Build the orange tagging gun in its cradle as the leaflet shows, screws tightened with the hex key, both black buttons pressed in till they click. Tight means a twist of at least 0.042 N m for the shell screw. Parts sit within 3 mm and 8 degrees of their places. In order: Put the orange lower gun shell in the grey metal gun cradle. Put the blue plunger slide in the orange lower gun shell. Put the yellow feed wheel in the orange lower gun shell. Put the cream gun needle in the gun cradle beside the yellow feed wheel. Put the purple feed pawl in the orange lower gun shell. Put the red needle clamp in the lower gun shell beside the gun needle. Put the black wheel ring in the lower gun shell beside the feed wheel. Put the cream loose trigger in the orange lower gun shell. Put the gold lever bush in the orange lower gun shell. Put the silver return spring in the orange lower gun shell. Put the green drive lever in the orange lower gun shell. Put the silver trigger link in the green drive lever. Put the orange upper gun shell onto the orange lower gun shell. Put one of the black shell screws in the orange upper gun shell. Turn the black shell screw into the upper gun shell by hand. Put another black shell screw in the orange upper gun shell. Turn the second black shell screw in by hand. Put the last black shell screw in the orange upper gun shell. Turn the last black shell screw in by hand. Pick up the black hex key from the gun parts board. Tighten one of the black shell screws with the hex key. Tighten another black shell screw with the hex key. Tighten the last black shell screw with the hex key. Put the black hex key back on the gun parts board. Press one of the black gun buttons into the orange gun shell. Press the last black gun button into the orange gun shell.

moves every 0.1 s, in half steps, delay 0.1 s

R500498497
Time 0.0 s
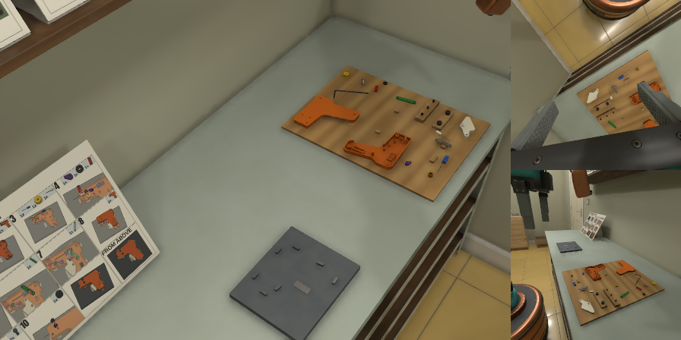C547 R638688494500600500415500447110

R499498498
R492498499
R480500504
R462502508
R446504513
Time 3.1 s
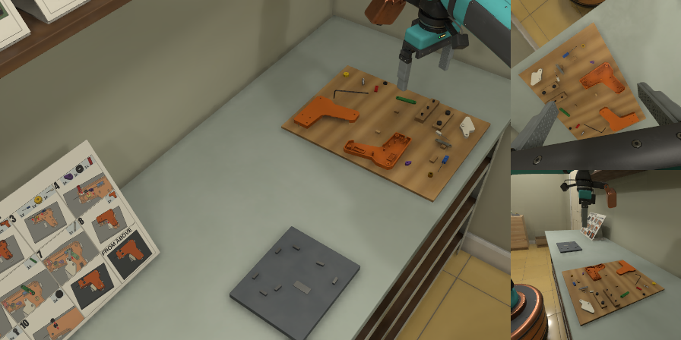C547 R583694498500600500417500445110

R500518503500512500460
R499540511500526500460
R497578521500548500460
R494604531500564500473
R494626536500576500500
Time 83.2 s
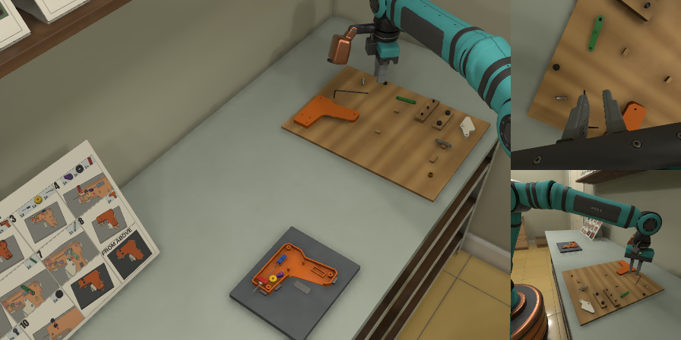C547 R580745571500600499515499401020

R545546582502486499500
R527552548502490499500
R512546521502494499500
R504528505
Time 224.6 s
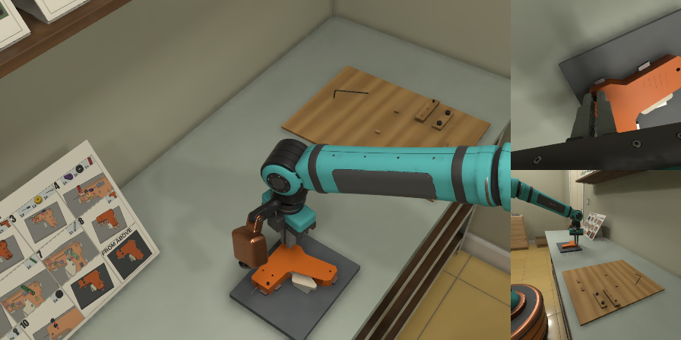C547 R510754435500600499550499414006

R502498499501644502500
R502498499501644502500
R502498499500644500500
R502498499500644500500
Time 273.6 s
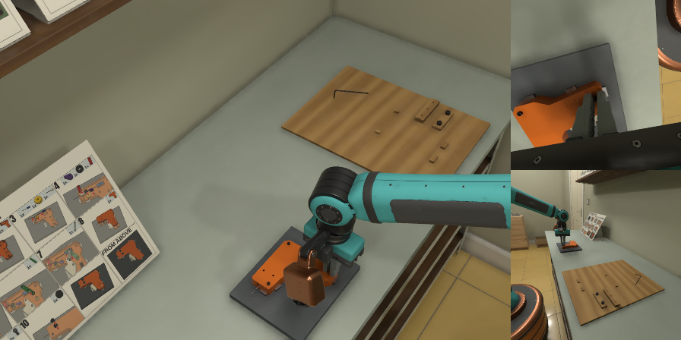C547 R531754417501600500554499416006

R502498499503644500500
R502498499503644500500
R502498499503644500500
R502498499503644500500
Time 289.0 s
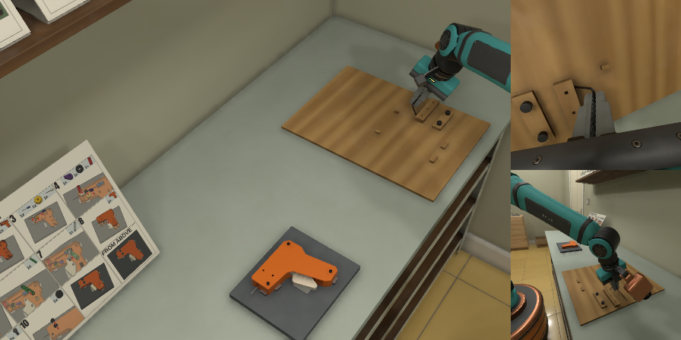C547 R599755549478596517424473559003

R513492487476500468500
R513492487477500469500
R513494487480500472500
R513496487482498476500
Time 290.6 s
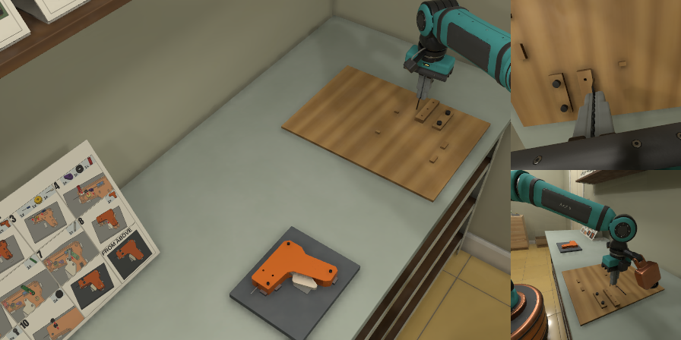C547 R599743544500600500411500545002

R441462422500418500500
R436476413500414500500
R431488410500414500500
R432496408500414500500
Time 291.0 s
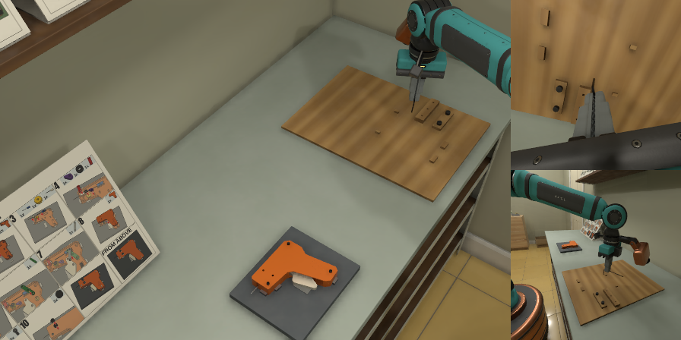C547 R588740530501600500400501497002

R432496408500414503500
R432498408500414503500
R432498408498414501500
R432498408498414501500
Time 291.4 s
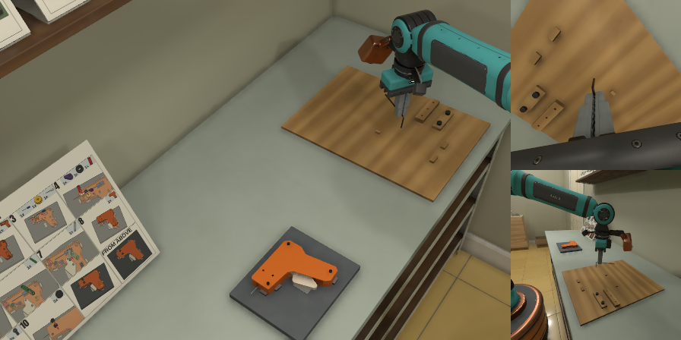C547 R577740515500600500414501450002

R431498410498414501500
R431498410498414501500
R429498408498414501500
R431498407498414501500
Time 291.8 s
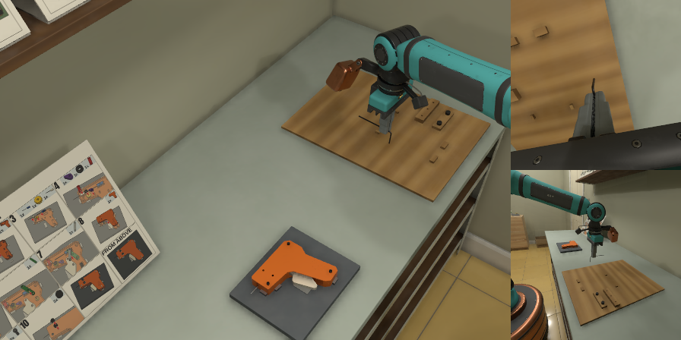C547 R566740501501600500448500414002

R432496408498414501500
R432498408498414501500
R433498410498412501500
R432498408498412501500
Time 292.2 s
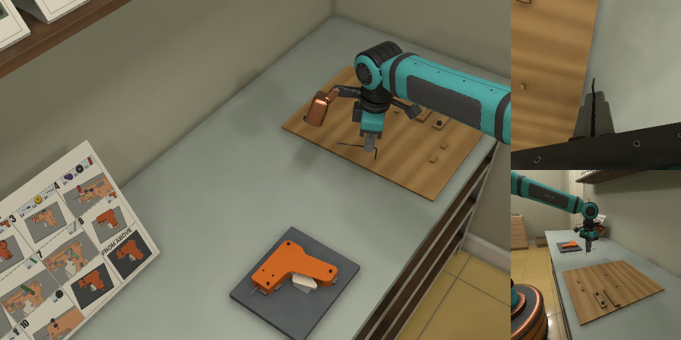C547 R556739488501600500490500401002

R432498408498414501500
R431498410498414501500
R432498411498414501500
R432500411498414501500
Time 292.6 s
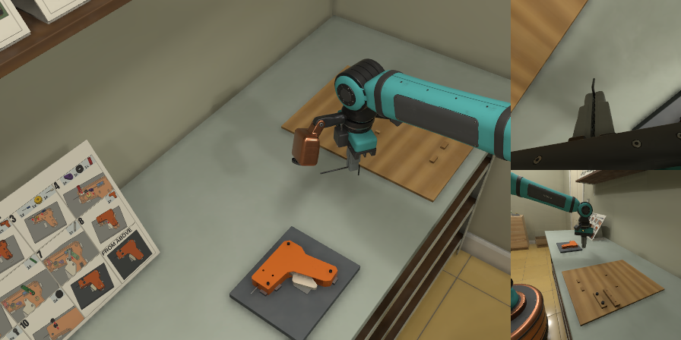C547 R544740473500600500539500408002

R433498410498414501500
R432498408498414501500
R432498408498414501500
R431498410498414501500
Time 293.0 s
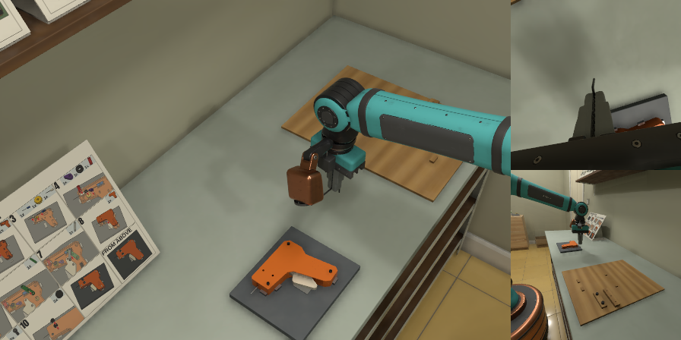C547 R533740458500600500578500438002

R431498410498412501500
R431498410498412501500
R433498413500414500500
R436498416500420500500
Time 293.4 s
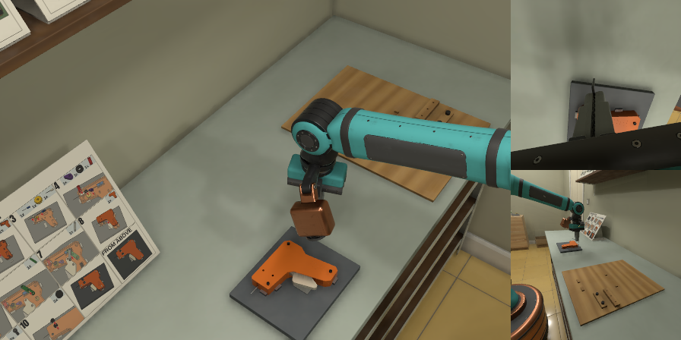C547 R520740442500600501599500489002

R443500425498428501500
R452502436498440501500
R466506453498456501500
R476510465500472500500
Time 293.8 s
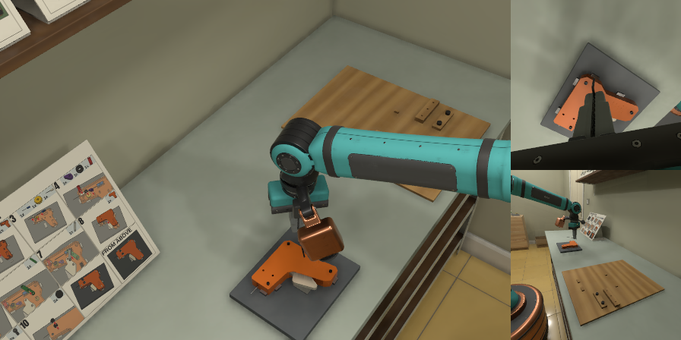C547 R513740432500600500598500521002

R489508480
hold
hold
R503498500498500501500
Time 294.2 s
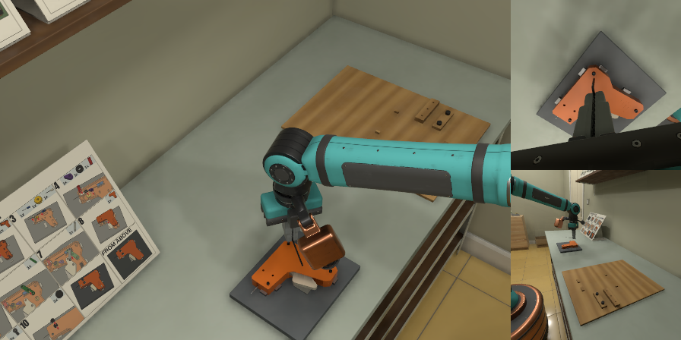C547 R511742430500600500596500526002

hold
hold
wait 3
R506496501
hold
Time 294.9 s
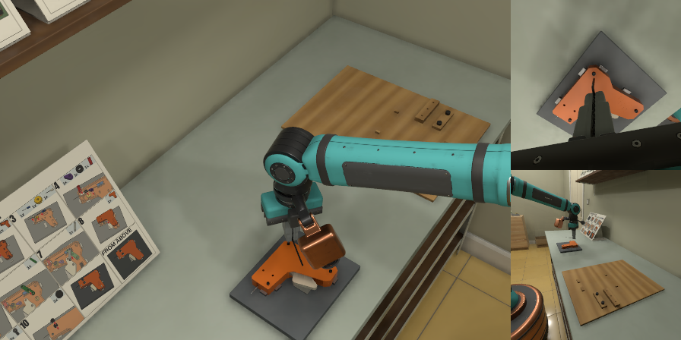C547 R511742430500600500596500526002

hold
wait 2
R501504502500500503500
R500512503498500507500
R501516504
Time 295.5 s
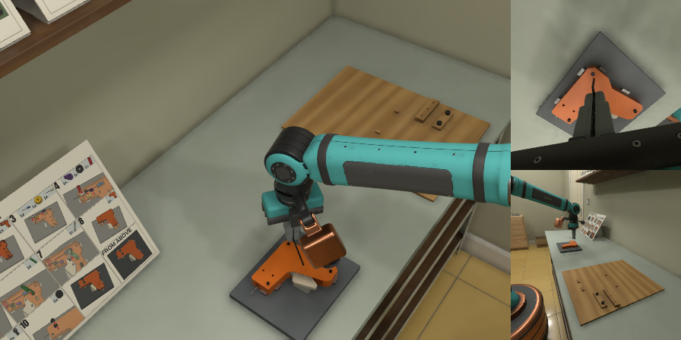C547 R511742430499600499596501526002

R501516502
R503512500
R502510499
R502508499
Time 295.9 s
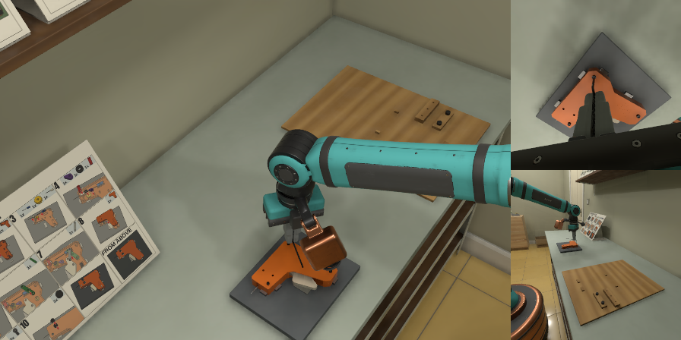C547 R511745431497600499596503526002

R502506499
R503504500
R503502500
hold
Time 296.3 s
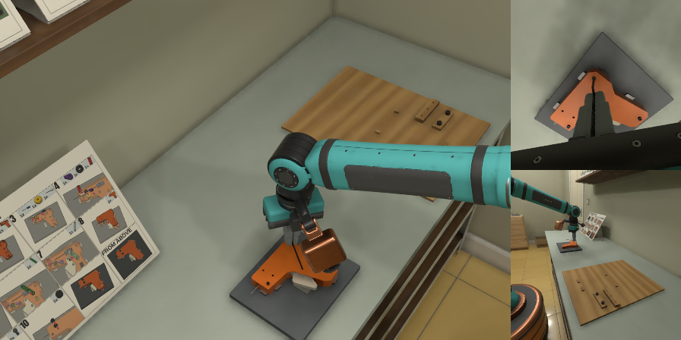C547 R511746431497600499596503526002

hold
R497498500500534500500
R492498499500570500500
R487498500500598500500
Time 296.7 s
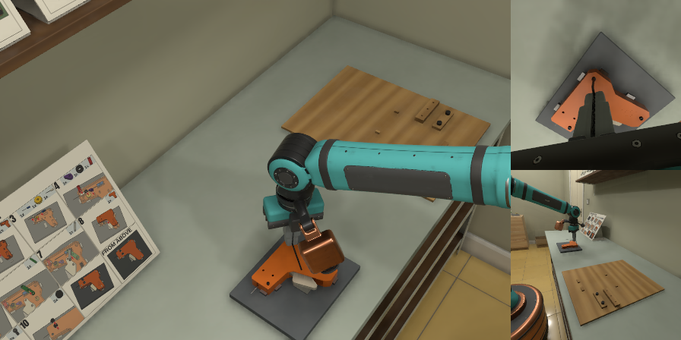C547 R511746431497600499599503512002

R486498501500606500500
R487498503501606502500
R487498506500608503500
R489498509500608503500
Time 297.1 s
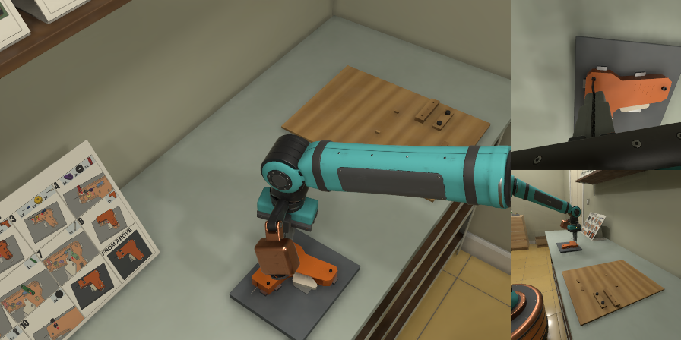C547 R508747431498600502588503452002

R490498510500608503500
R492498512501608502500
R493498514501608502500
R497498515501608502500
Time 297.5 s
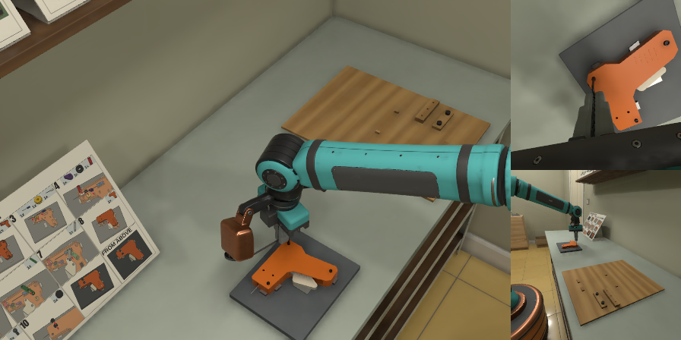C547 R506747433499600503543503410002

R500498516500608500500
R503498516500608500500
R504498515500608500500
R507498515503608500500
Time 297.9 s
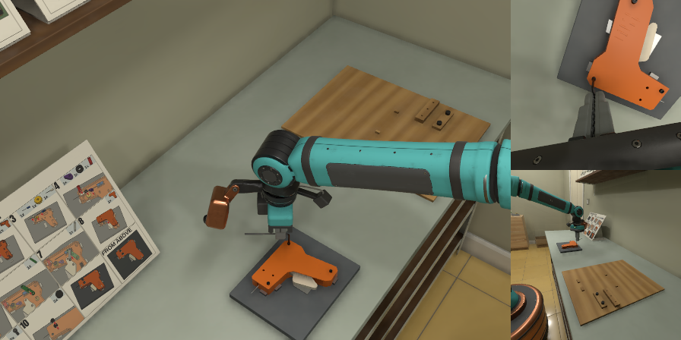C547 R506747436500600502482503402002

R509498514503608500500
R511498514502608499500
R513498513500606500500
R515498511500606500500
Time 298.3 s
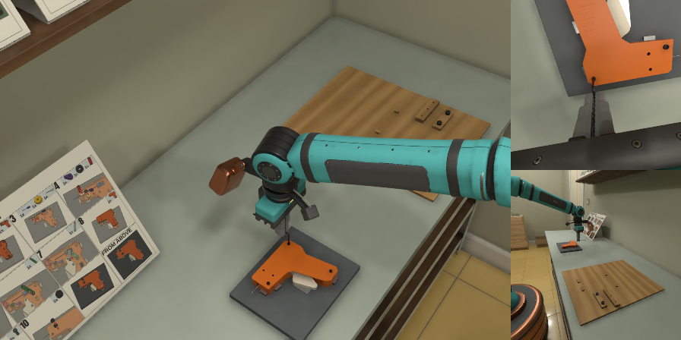C547 R507747438502600502428503430002

R516498507502608499500
R518498506502608499500
R518498503502608499500
R518498500500608500500
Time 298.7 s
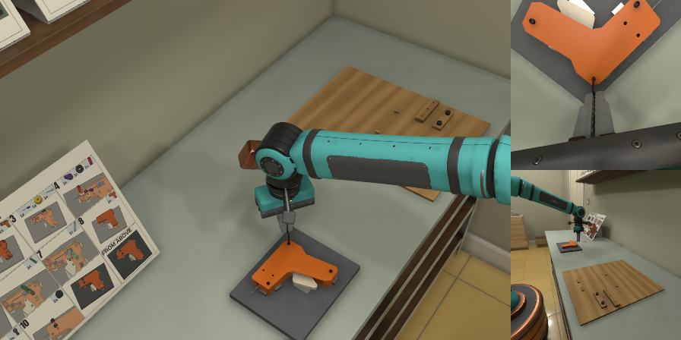C547 R509747439503600500401503485002

R519498498500608500500
R519498495500608500500
R518498493500608497500
R518498490499608498500
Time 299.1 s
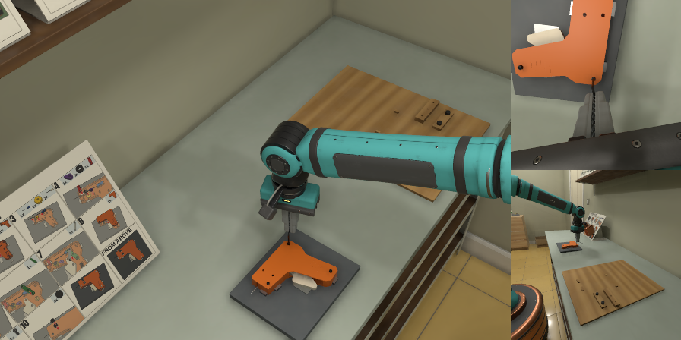C547 R512747439502600499411503546002

R515498490499608498500
R513498487500608500500
R510498487500598500500
R506498492500554500500
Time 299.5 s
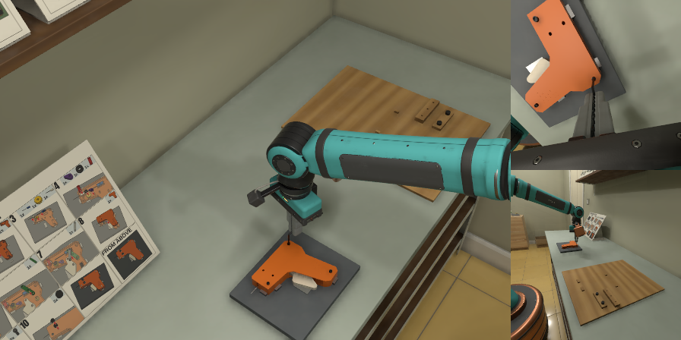C547 R514747437501600497459503591002

R503498500499500498500
R499498506499458498500
R498498507499444498500
R499498506500458500500
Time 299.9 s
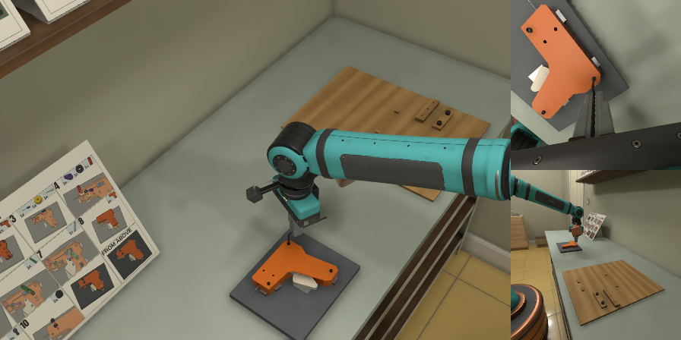C547 R514747438503600497443504582002

hold
R503498500501492502500
hold
hold
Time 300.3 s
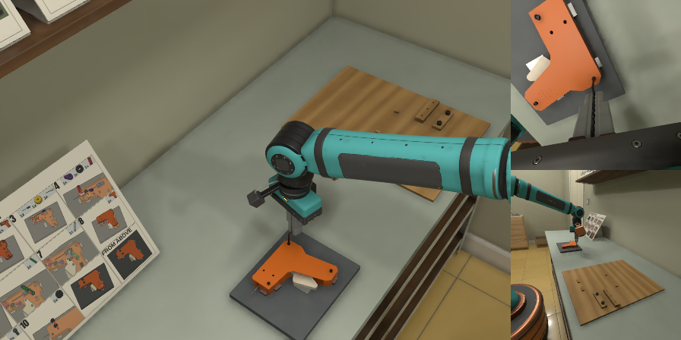C547 R514747438502600497438503578002

hold
hold
hold
hold
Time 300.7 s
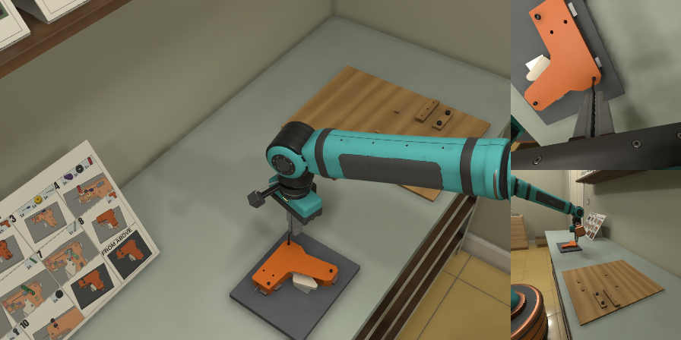C547 R514747438502600497438503578002

hold
hold
hold
hold
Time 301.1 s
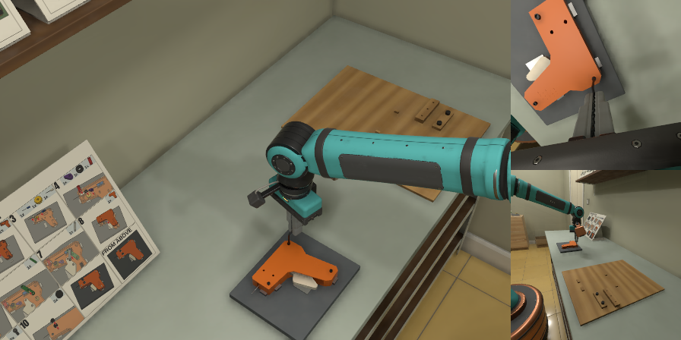C547 R514747438502600497438503578002

hold
hold
R503496500
R503492500
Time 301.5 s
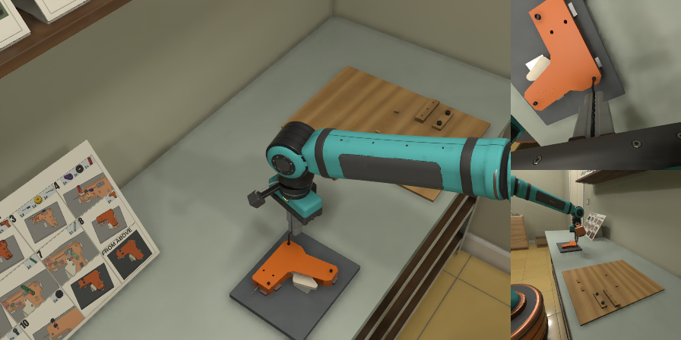C547 R514747438502600497438503578002

R503490500
R503488500
hold
R502492499
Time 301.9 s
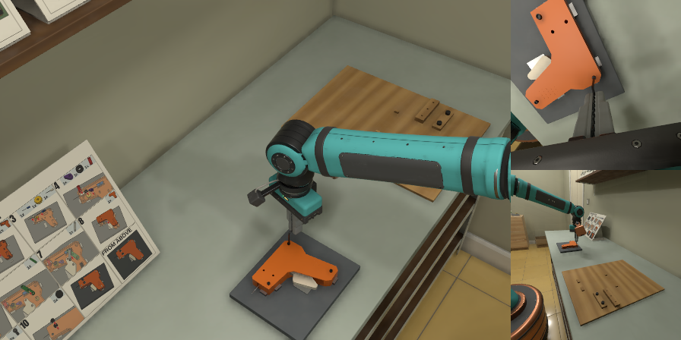C547 R514745438502600497438504578002

hold
hold
hold
hold
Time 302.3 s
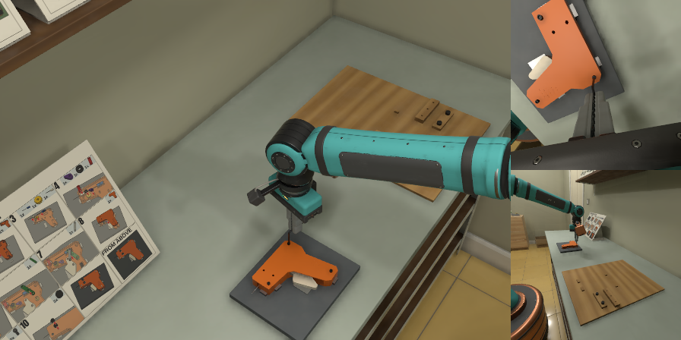C547 R514745438502600497438504578002

hold
hold
hold
hold
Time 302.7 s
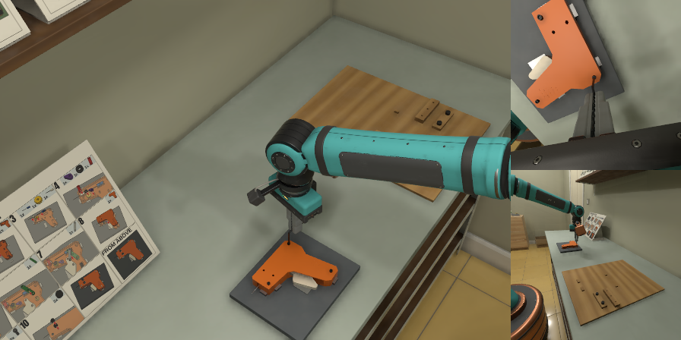C547 R514745438502600497438504578002

hold
hold
hold
hold
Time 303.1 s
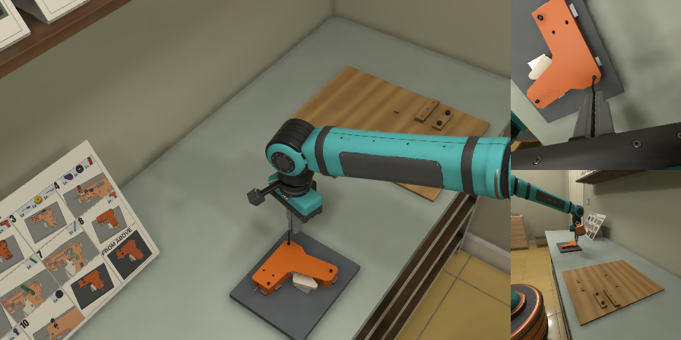C547 R514745438502600497438504578002

R503494500500484500500
R504490499500466500500
R505484496500442500500
R506480495500428500500
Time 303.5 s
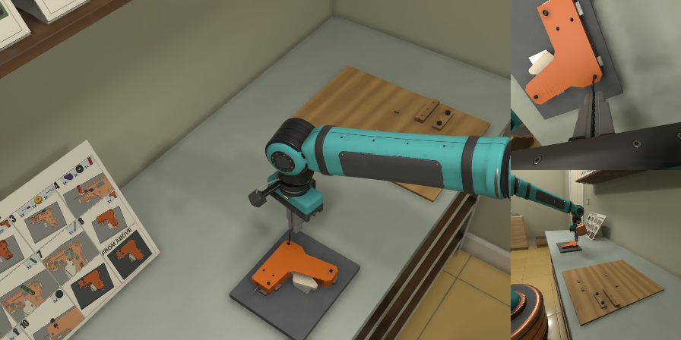C547 R514744438503600498427504568002

R508480491500420500500
R511482488500416500500
R514486486500416503500
R514488483500414503500
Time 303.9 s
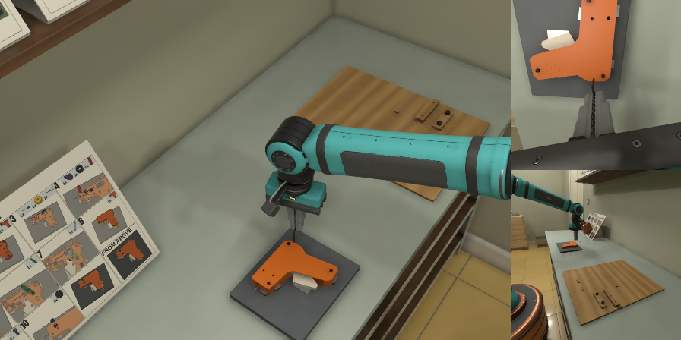C547 R515742436504600499404504527002

R516490482500414503500
R516492482500414500500
R516492482500414500500
R516492484500414500500
